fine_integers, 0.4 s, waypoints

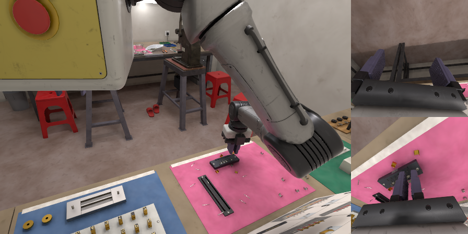R 246 -497 54, 0 0 -100, -2 -100 0, 10. L 537 187 182, 0 0 -100, 0 -100 0, 94. Base. Camera -339 -189 554, 86 -11 -51, -10 -99 3
24570,-49718,5363,31401,-281,51,1025,53691,18683,18215,31414,4,-6,9400,0,0,0

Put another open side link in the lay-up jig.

23649,-47658,4796,31103,4283,45,923,53686,18702,18220,31415,4,-2,9400,0,0,3
